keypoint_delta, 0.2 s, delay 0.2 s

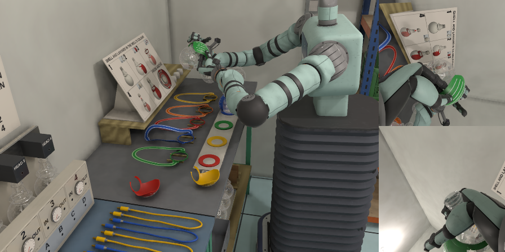R 20 369 1479, 19 -63 -75, -95 -32 3, 22, tips 6 -7 104, 17 29 62, 5 26 64. L 35 431 1408, -4 -56 83, 78 -54 -33, 5, tips 12 -25 104, 18 -42 106, 2 -43 104. Base. Camera 1596, -2 47 88, 100 5 0

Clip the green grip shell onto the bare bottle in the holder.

R500501498505499502496496502t500500500i501501497m500502496 L501507491505497498498502501t500500499i499495500m500497500 B500500500
